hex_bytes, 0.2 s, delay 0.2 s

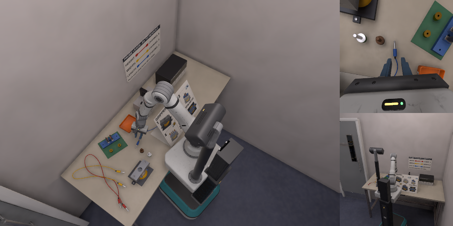R -185 1520 717, -16 95 -25, -95 -9 28, 26. Base. Camera 1592, 2 85 52, 100 -3 0

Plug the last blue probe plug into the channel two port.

8097EE8627F07FB833C3F800800800
